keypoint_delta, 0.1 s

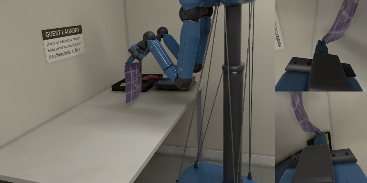R 4 309 2013, -69 72 7, -68 -68 28, 2. L -81 305 1798, -62 69 38, 64 72 -26, 2. Base. Camera 601, -2 27 96, 100 8 0

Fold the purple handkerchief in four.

R509505495503501503508508500 L510505496499502498505509496 B500500500
